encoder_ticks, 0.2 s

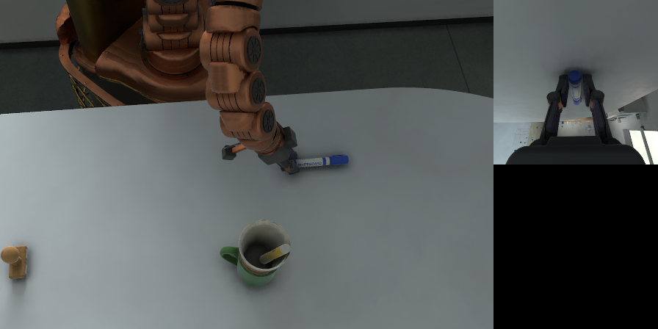R joints 44 3 -15 28 65 24 67, 496 -125 21, 34 34 -87, -71 71 0, 23. Torso joints 618. Camera 681 -633 1081, -22 38 -90, 79 61 7
2548,2085,1874,2363,2784,2318,2812,23,618

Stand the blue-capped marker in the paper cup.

2548,2084,1874,2363,2783,2319,2814,0,618
